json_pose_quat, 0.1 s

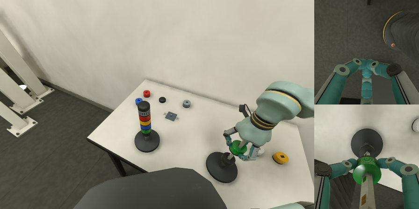R 281 -349 934, 0 0 -100, -66 -75 0, 43, tips 0 -28 146, 26 15 146, -27 15 146. L 329 402 1112, 0 1 -100, 0 -100 -1, 0, tips 0 6 146, 5 -2 147, -5 -2 146. Base. Head -10 45. Camera 103 -14 1391, 69 -12 -71, -18 -98 0
{"right": {"position": [0.281, -0.349, 0.934], "rotation": [0.001, -0.936, 0.352, 0.000], "gripper": 0.043, "thumb": [0.000, -0.028, 0.146], "index": [0.026, 0.015, 0.146], "middle": [-0.027, 0.015, 0.146]}, "left": {"position": [0.329, 0.402, 1.112], "rotation": [0.005, -1.000, 0.001, 0.000], "gripper": 0.000, "thumb": [0.000, 0.006, 0.146], "index": [0.005, -0.002, 0.147], "middle": [-0.005, -0.002, 0.146]}, "base": [0.000, 0.000, 0.000], "head": [-0.176, 0.787]}

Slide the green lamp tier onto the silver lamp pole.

{"right": {"position": [0.281, -0.348, 0.934], "gripper": 0.030, "thumb": [0.000, -0.026, 0.145], "index": [0.024, 0.013, 0.145], "middle": [-0.025, 0.013, 0.145]}, "left": {"gripper": 0.050, "thumb": [0.000, -0.025, 0.122], "index": [-0.033, 0.019, 0.106], "middle": [0.032, 0.019, 0.107]}, "head": [-0.174, 0.787]}
